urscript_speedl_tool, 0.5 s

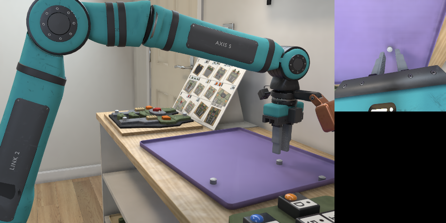R 301 284 878, 0 100 0, 81 0 59, 26. Base. Camera 333, 0 21 98, 100 0 0

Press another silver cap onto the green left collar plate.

speedl(in_tool([0.002, 0.001, 0.001, 0.00, 0.00, 0.00]), a=5)
rq_move(194)
set_base([0.000, 0.000, 0.000])
